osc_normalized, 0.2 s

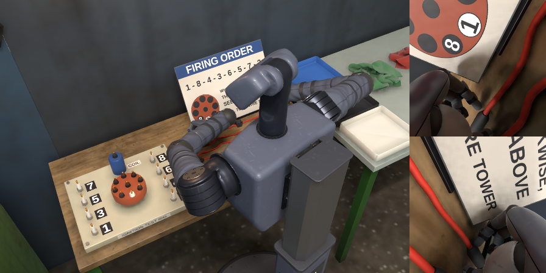R 476 -549 14, -9 -57 -82, 99 -15 0, 17, tips 15 25 124, 15 69 125, 6 43 74, -10 40 66, -21 39 60. L 555 -89 14, 10 57 -82, -99 16 0, 16, tips 15 -25 124, 15 -69 125, 6 -44 74, -10 -40 66, -21 -39 60. Base. Camera -459 571 1218, 59 -41 -70, -62 -78 -6

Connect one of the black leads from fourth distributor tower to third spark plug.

[0.000, -0.001, -0.002, 0.000, 0.000, 0.000, 0.69, -0.001, 0.016, 0.000, 0.000, 0.000, 0.000, 0.000, 0.000, 0.000, 0.000, 0.000, 0.000, 0.000, 0.000, 0.000, 0.000, 0.000, 0.000, 0.000, 0.000, 0.000, 0.69, 0.003, -0.013, -0.002, -0.002, 0.012, 0.002, 0.000, 0.000, 0.000, 0.000, 0.000, 0.000, 0.000, 0.000, 0.000, 0.000, 0.000, 0.000]
